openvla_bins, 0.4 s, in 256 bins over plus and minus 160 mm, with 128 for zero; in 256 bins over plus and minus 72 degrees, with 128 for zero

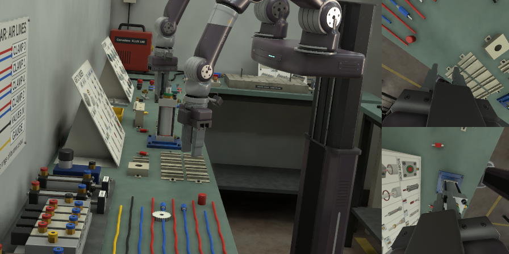R -106 -126 2098, -9 97 23, 90 -2 43, 12. L 2 63 1653, -9 97 23, -57 -24 78, 39. Base. Camera 543, 9 -97 -22

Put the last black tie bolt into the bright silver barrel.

128 128 129 127 133 129 74 128 128 128 128 128 128 105 128 128 128
